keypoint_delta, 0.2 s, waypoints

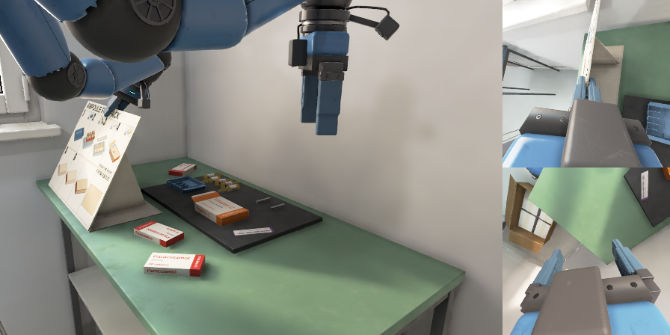R 101 86 562, 0 100 0, -7 0 100, 94. L -394 152 1064, -68 69 25, 69 48 55, 7. Base. Camera 405, 1 28 96, 100 -2 0

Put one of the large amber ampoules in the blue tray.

R500500500 L495497497497497496506504504
